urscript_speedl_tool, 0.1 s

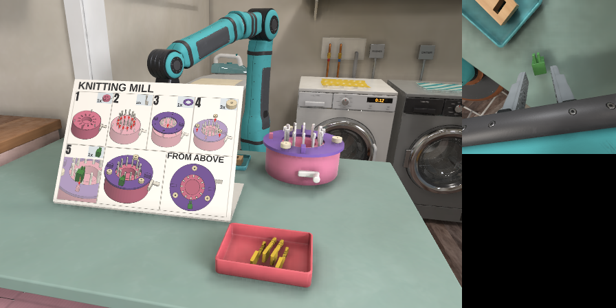R -188 338 1041, 0 100 0, -67 0 -74, 36. Camera 399, 0 35 94, 100 -1 0

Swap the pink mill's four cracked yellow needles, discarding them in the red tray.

speedl(in_tool([0.000, 0.000, 0.060, 0.00, 0.00, 0.00]), a=5)
rq_move(171)
